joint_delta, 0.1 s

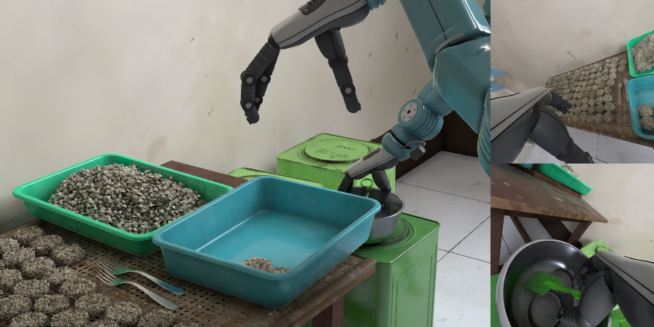R joints -15 52 -7 76 129 0 -55, 329 -526 375, 5 13 -99, 93 -36 0, 10, tips 17 29 107, 18 65 108, 6 43 73. L joints 82 20 -51 119 33 -114 62, 577 84 791, 0 0 -100, -100 0 0, 96, tips 15 12 123, 21 -106 124, 4 -106 125. Torso joints 67. Camera 756 968 1055, -12 -93 -35, -99 13 -2

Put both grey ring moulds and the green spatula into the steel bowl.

R461535508540515521521503t500497500i500501500m500500501
